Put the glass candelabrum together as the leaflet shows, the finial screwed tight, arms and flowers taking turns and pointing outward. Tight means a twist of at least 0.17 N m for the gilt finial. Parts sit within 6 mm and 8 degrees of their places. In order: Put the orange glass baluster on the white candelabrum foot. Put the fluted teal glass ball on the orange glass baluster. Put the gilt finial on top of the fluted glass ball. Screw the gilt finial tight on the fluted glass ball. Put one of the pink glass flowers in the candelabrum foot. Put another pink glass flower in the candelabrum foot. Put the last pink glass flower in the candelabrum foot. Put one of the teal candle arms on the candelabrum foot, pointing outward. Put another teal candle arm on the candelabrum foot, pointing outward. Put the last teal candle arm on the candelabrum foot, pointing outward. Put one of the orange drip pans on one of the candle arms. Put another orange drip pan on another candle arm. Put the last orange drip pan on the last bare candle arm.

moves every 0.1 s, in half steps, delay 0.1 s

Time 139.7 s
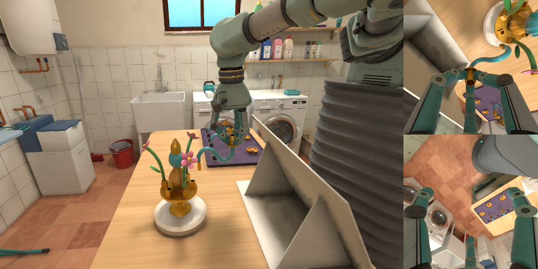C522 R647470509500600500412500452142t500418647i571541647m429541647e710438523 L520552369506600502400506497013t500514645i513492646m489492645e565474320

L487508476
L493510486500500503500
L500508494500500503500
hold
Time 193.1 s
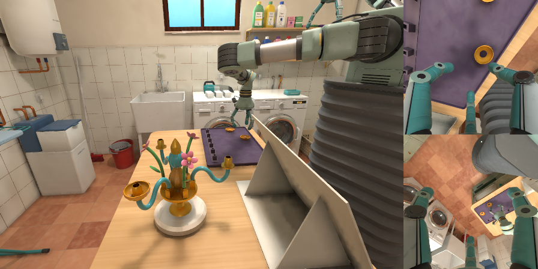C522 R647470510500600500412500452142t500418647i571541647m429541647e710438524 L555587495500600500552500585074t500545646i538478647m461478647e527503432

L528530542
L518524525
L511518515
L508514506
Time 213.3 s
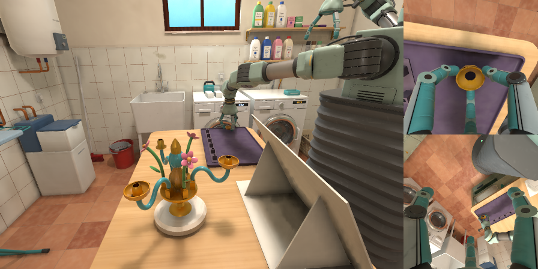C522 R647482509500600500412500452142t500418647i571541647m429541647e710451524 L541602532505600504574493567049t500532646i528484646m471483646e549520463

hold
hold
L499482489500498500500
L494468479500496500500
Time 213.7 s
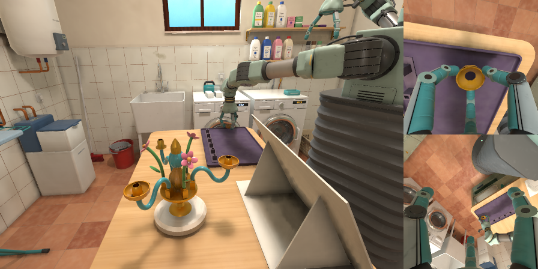C522 R647482509500600500412500452142t500418647i571541647m429541647e710451524 L541601532505600504574493567049t500532646i528484646m471483646e549519463

L479452456500490500500
L468444433500484500500
L454442409500476500500
L447442395498472499500
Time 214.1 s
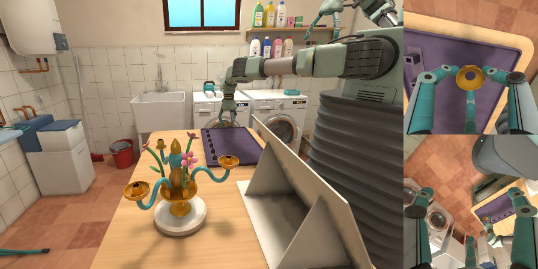C522 R647482510500600500412500452142t500418647i571541647m429541647e710451524 L538595527504600505570494571049t500532646i528484646m471483646e542514457

L442444386498470499500
L442444386497470500500
L442446386497470500500
L442448386497470500500
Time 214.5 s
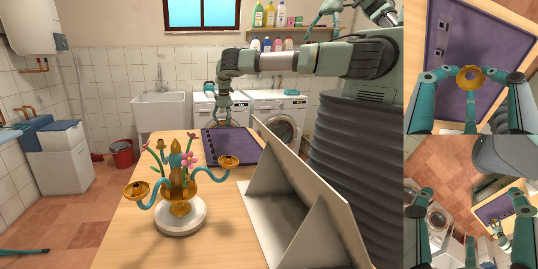C522 R647482509500600500412500452142t500418647i571541647m429541647e710451524 L529586509504600505558494582049t500532646i528484646m471483646e529506438

L442450383498468499500
L441450384499468502500m513510496
L442450383499468502500
L442450386499470502500
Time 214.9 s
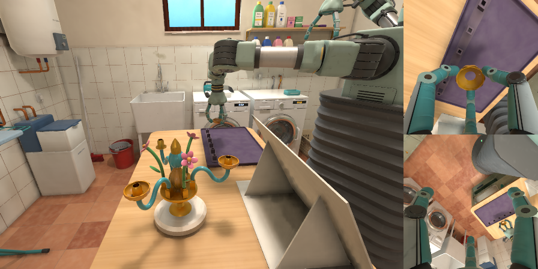C522 R647482509500600500412500452142t500418647i571541647m429541647e710451524 L518577490503600505542494591049t500532646i528484646m471484646e522500418

L441452384498470499500
L442452386498468499500
L441452384497468500500
L442452386499468502500m514508495
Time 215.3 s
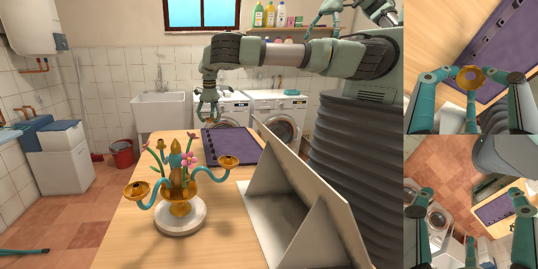C522 R647482509500600500412500452142t500418647i571541647m429541647e710451524 L508570471502600505525495597049t500532646i528484646m471484647e520498399

L442452386499468502500
L442452386500468500500
L442452383498470499500
L442454383497470500500
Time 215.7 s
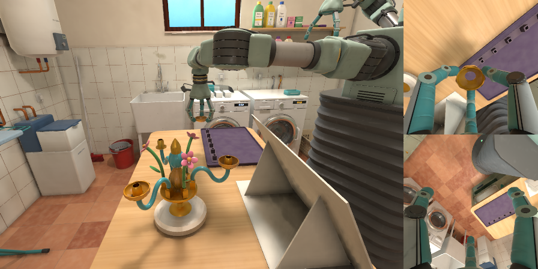C522 R647482509500600500412500452142t500418647i571541647m429541647e710451524 L497562452500600505506495600049t500532646i528483646m471484647e521497382

L441454384499470502500
L442454386499468502500
L441454384499468502500
L441456384499468502500
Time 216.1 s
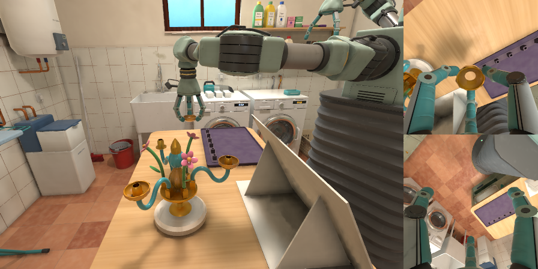C522 R647482509500600500412500452142t500418647i571541647m429541647e710451524 L487555432499600505488495599049t500532646i528483646m471484647e524499369

L441456384498468499500
L442458386498468499500
L449460394498472499500
L452466405497474500500
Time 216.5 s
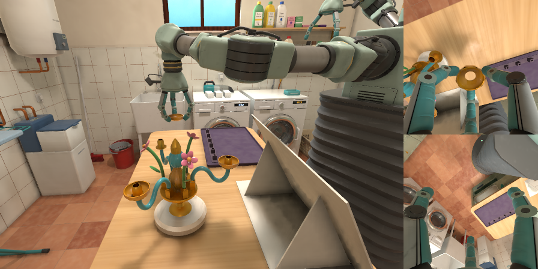C522 R647482509500600500412500452142t500418647i571541647m429541647e710451524 L476548413499600505470495595049t500532646i528483646m471484647e527502361

L461474422497480500500
L471484439497484500500
L482494456497488500500
L489500470497492500500
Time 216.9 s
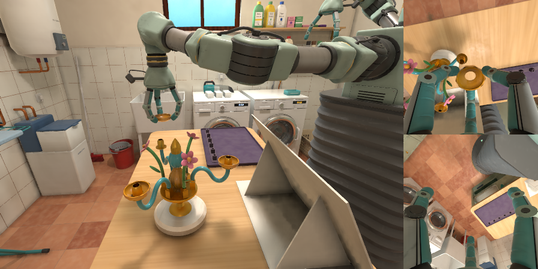C522 R647482509500600500412500452142t500418647i571541647m429541647e710451524 L468544399499600504458496591049t500532646i528483646m471484647e527502360

L494504482
L498504490
L501502496i489508496m515508494
L503500497500498500500
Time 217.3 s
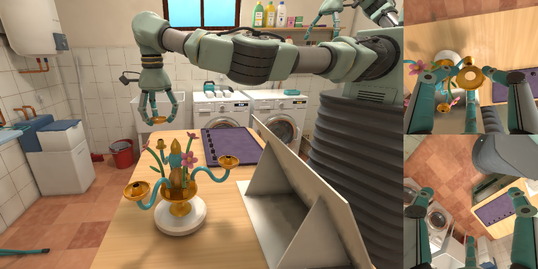C522 R647482509500600500412500452142t500418647i571541647m429541647e710451524 L466545395499600503455497589049t500532646i528483646m471484647e527502360

hold
Lm513509495
hold
hold
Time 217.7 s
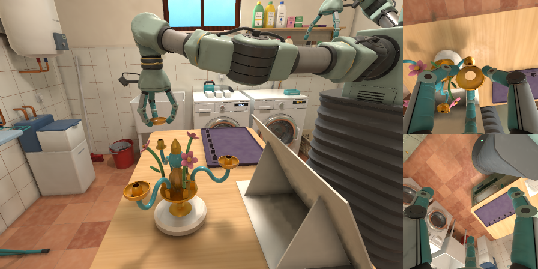C522 R647482509500600500412500452142t500418647i571541647m429541647e710451524 L466545394499600503454497589049t500532646i529484646m472484646e527502360

hold
hold
L506494502
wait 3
Li487506496
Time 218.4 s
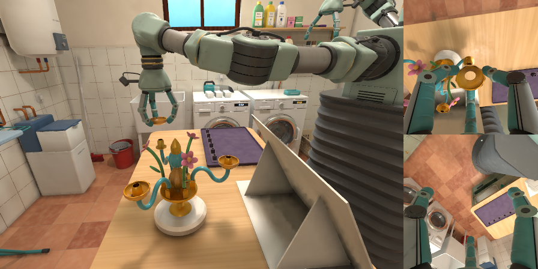C522 R647482509500600500412500452142t500418647i571541647m429541647e710451524 L466545395499600503454497589049t500532647i529484646m472484646e527502360

hold
hold
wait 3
L504510498
L505526497502500501500
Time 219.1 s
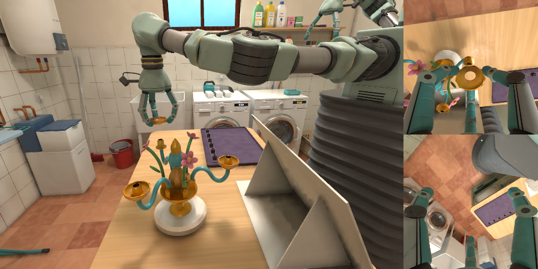C522 R647482509500600500412500452142t500418647i571541647m429541647e710451524 L466545395499600503454497589049t500532646i528484646m472484646e527502360

L505544494
L505550494
L504544495
L504536498
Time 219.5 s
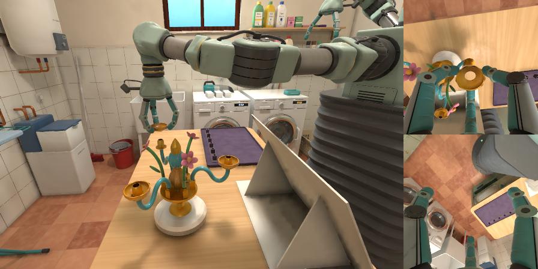C522 R647482509500600500412500452142t500418647i571541647m429541647e710451524 L467551394499600503454497589049t500532646i528484646m472484646e528504358

L504526498
L504520498
L504514498
L503512500
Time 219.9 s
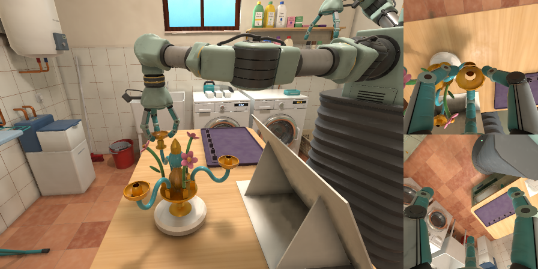C522 R647482509500600500412500452142t500418647i571541647m429541647e710451524 L467557394499600503454497589049t500532646i528484646m472484646e529505357

L504512498
L504512498
L504514498
L504514498
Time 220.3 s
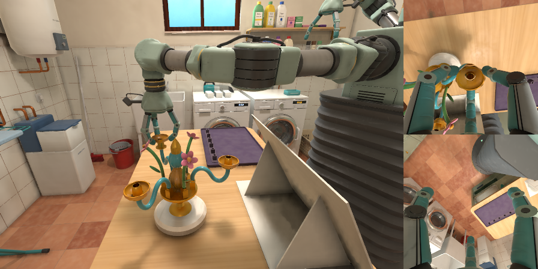C522 R647482509500600500412500452142t500418647i571541647m429541647e710451524 L467560394499600503454496589049t500532646i528484646m472484646e529505357

L504516498
L504516498
hold
hold
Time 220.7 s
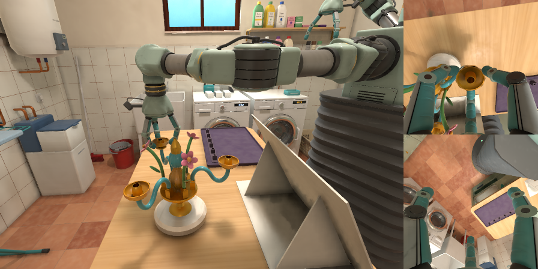C522 R647482509500600500412500452142t500418647i571541647m429541647e710451524 L467563394499600503454496589049t500532646i528484646m472484646e529506357

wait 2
Lt500491497i491505497m510507496
Lt500497499i497502499m503502499
Lt500501500i501500500m499500500
Lt500502500i502499500m499499500
Lt500503500i503498500m498499500
Lt500504500i503498500m497498500
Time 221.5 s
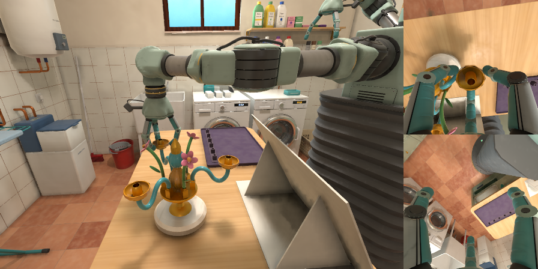C522 R647482509500600500412500452142t500418647i571541647m429541647e710451524 L467564394499600504454496589053t500534647i530483646m470483646e529506356

Lt500506500i504497500m495497500
Li504498500
hold
hold
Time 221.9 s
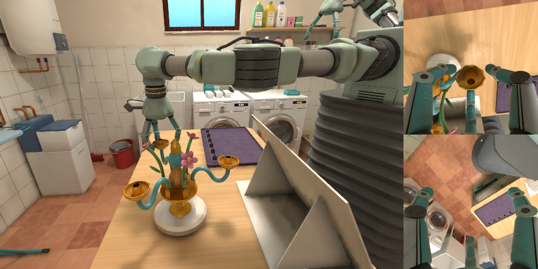C522 R647482509500600500412500452142t500418647i571541647m429541647e710451524 L467564394499600504454496589064t500540647i534480646m466480646e529506356

L503494500t500501500i502499500m499499500
L504482498
L504466498t500502500m498499500
L504450501502502501500
L505440510500506500500t500504500i503498500m496498500
